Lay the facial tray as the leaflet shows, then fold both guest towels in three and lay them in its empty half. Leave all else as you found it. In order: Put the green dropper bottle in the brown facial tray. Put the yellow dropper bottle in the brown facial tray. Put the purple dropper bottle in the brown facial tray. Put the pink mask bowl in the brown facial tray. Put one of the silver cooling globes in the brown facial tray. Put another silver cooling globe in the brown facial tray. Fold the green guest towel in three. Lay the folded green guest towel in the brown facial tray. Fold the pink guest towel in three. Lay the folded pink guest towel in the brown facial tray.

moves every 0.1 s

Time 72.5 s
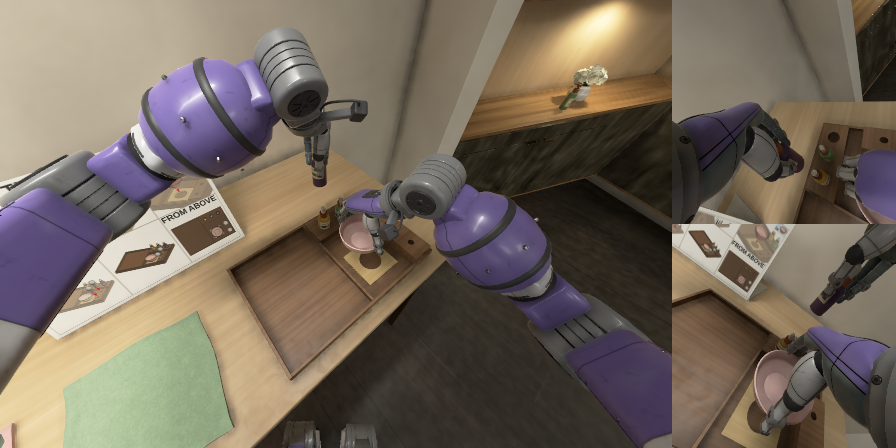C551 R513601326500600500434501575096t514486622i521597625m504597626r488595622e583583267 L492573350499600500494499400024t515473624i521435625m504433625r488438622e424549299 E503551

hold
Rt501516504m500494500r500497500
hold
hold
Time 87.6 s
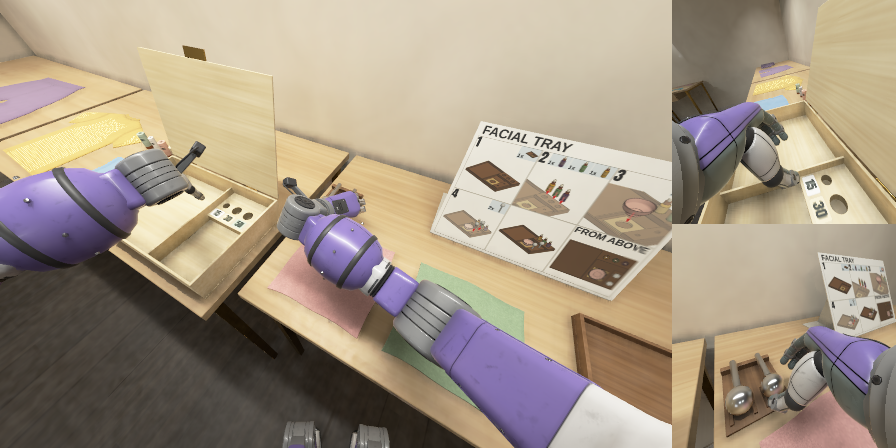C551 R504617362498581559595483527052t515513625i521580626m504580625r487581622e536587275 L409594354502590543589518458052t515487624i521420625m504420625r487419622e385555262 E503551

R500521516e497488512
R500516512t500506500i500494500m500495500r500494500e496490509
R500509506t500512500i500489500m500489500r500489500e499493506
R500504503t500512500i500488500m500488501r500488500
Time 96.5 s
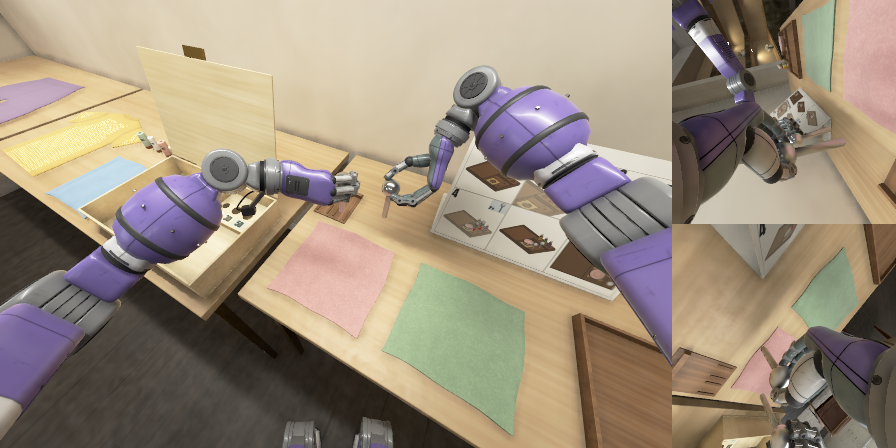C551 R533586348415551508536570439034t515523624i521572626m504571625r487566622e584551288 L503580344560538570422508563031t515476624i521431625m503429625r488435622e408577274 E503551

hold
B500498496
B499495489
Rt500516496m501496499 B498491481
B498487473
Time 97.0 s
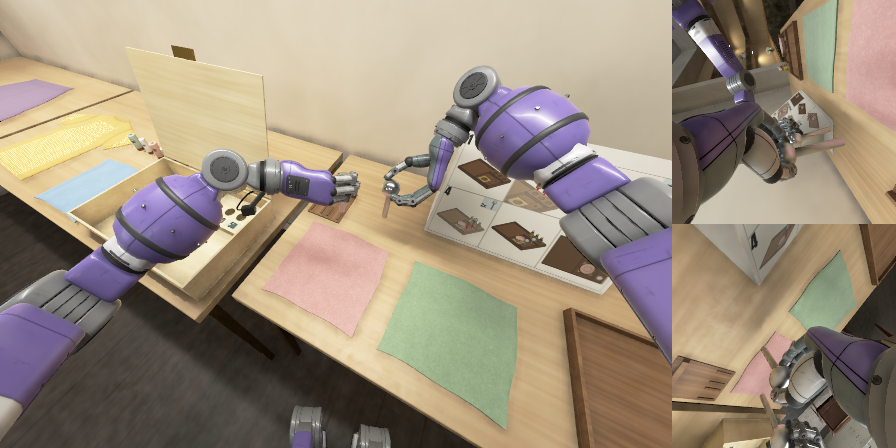C551 R533586348415552508536570439034t515523624i521572626m504571625r487566622e584551288 L503580344560538570422508563031t515476624i521431625m503429625r488435622e408577274 E503551

B497483465
B497480457
B496477450
B495474444
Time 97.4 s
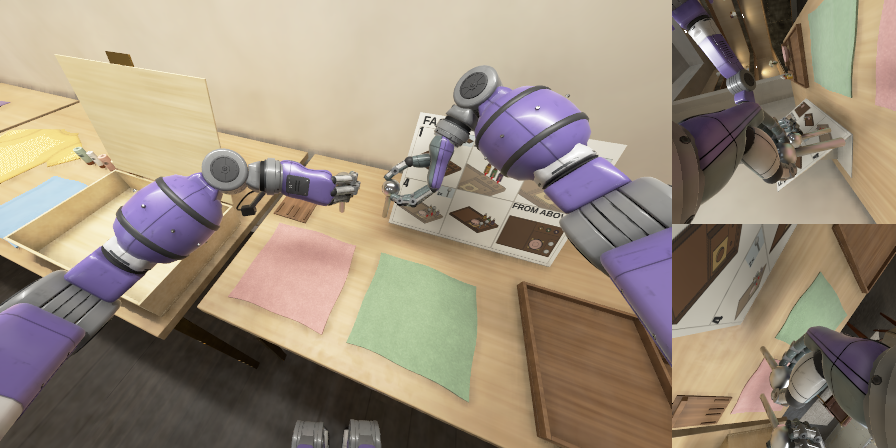C551 R533586348415552509536570439034t514523624i521572626m504571625r487566622e587551286 L503580344560538570422508563031t515476624i521431625m503429625r488435622e411577275 E503551

B494471438
B493468432
B493466427
B492465426
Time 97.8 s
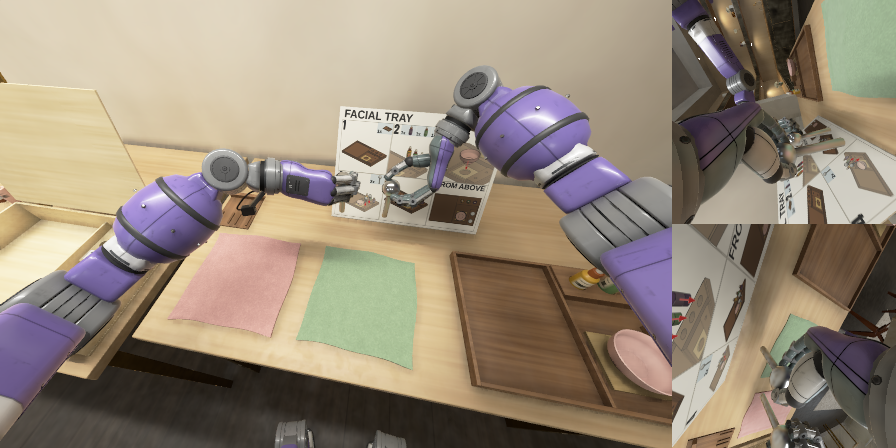C551 R533586348415552509536570439034t514523624i521572626m504571625r487566622e588551285 L503580344560538570422508563031t515476624i521431625m503429625r488435622e412577276 E503551

B492464422
B492464421
L499500499 B492462418
B492463420
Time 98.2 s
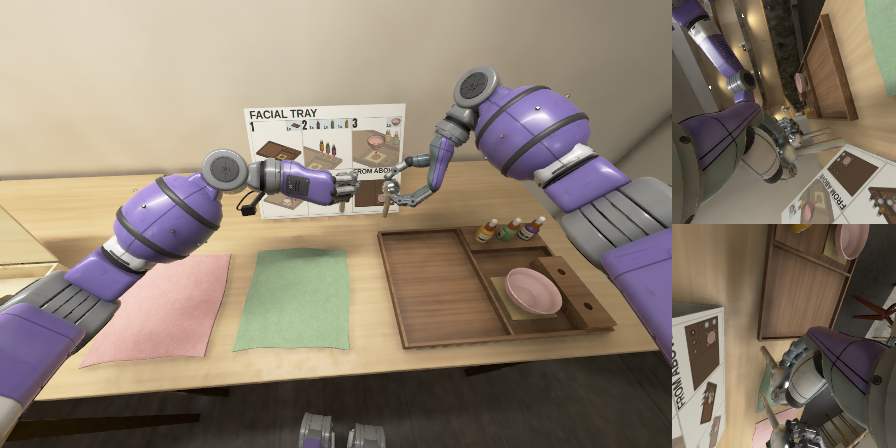C551 R533586348415551509536570439034t514523624i521572626m504571625r487566622e584551288 L503580344560538570422508563031t515476624i521431625m503429625r488435622e408577274 E503551

B491462419
B491463419
B492464421
Rt502516496 B493466425
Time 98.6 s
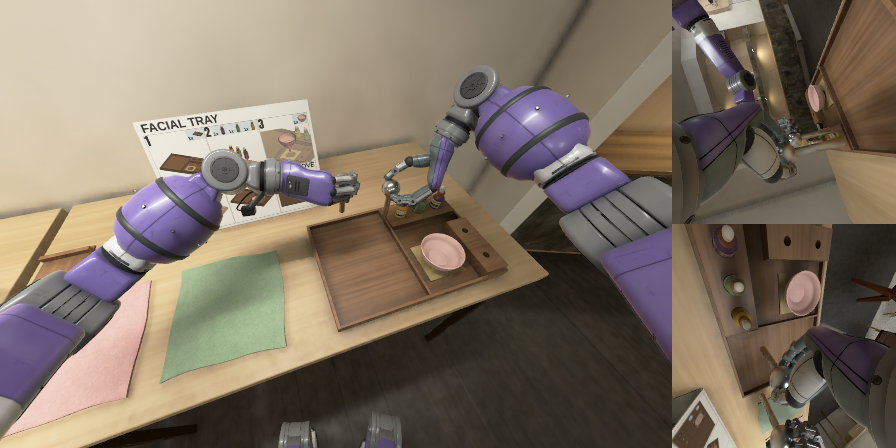C551 R533586348415551509536570439034t514523624i521572626m504571625r487566622e584551288 L503580344560538570422508563031t515476624i521431625m503429625r488435622e408577274 E503551

Lt499485496 B493467430
B494470436
B495472441
B495476448
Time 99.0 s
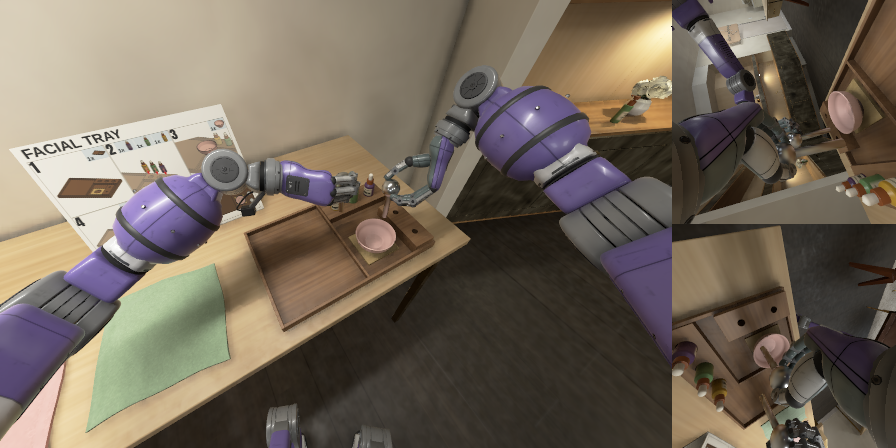C551 R533586348415551509536570439034t515523624i521572626m504571625r487566622e584551289 L503580344560538570422508563031t514476624i521431625m503429625r488435622e407577274 E503551

B496478453
B497482460
B497485468
B498489476
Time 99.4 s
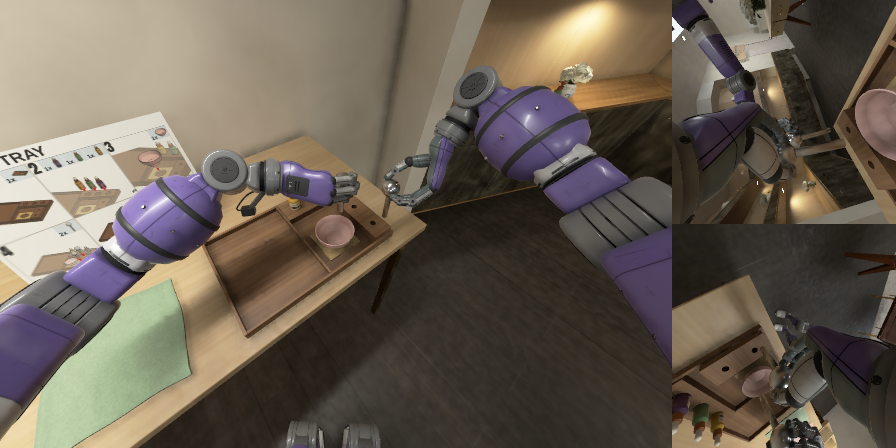C551 R533586348415551508536570439034t515523624i521572626m504571625r487566622e584551288 L503580344560539570422508563031t514476624i521431625m503429625r488435622e407577274 E503551

B499492484
B500497493
hold
hold
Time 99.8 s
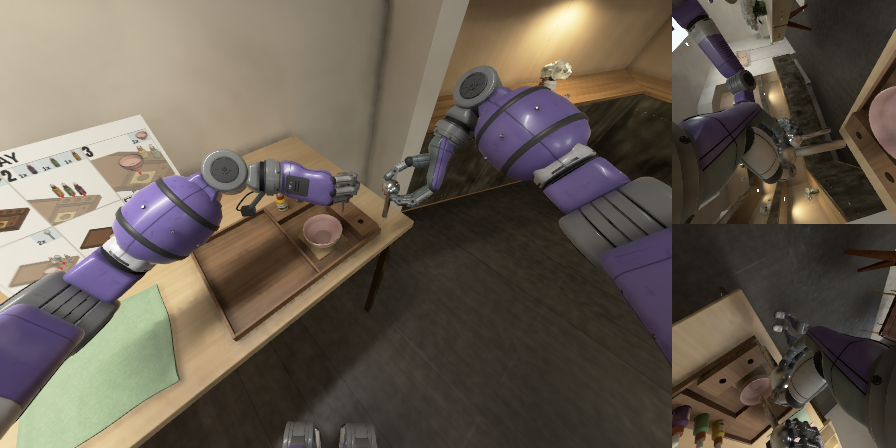C551 R533586348415551508536570439034t515523624i521572626m504571625r487566622e584551288 L503580344560538570422508563031t514476624i521431625m503429625r488435622e408577274 E503551

hold
hold
hold
hold
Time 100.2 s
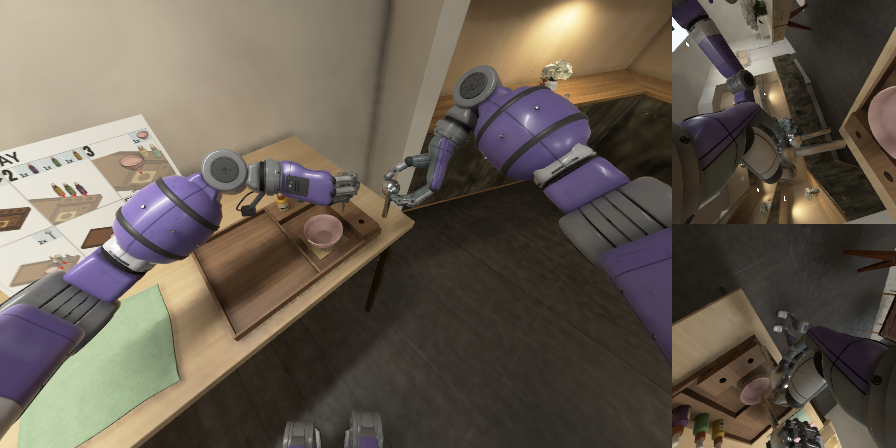C551 R533586348415551508536570439034t515523624i521572626m504571625r487566622e584551288 L503580344560538570422508563031t514476624i521431625m503429625r488435622e408577274 E503551

L500503508
L500507518499500499500
L502511530498500499500t501485496m501508497
L502515538498500499500
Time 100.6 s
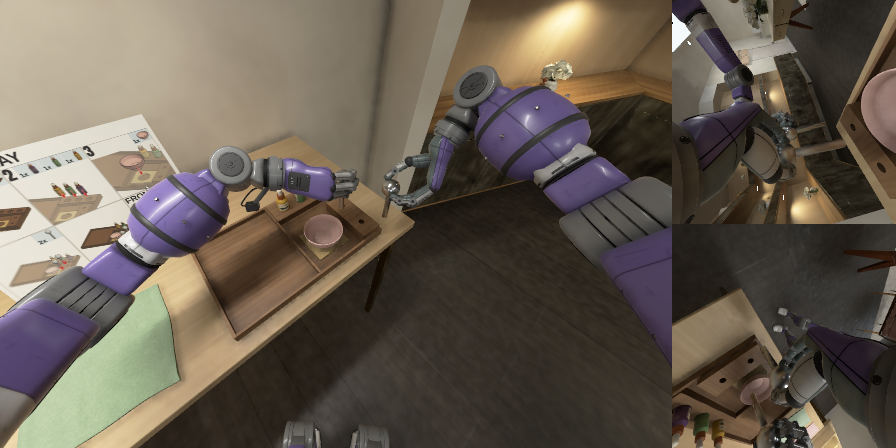C551 R533586348415552508536570439034t515523624i521572626m504571625r487566622e584551288 L503583349561539569423509563031t514476624i521431625m503429625r488435622e413578277 E503551

L502519539498500499500
L502522534
L501521520499499500500
L500518506
